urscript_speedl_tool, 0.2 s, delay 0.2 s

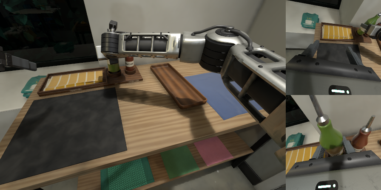R -140 230 552, -24 50 83, 96 0 27, 53. L -332 148 284, -8 61 78, 99 0 10, 88. Base. Camera 1137, 0 64 77, 100 0 0

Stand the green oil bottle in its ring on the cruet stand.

speedl(in_tool([0.000, -0.002, 0.004, 0.00, 0.00, 0.00]), a=5) # right
rq_move(155) # right
speedl(in_tool([0.000, 0.000, 0.000, 0.00, 0.00, 0.00]), a=5) # left
rq_move(51) # left
set_base([0.000, 0.000, 0.00])
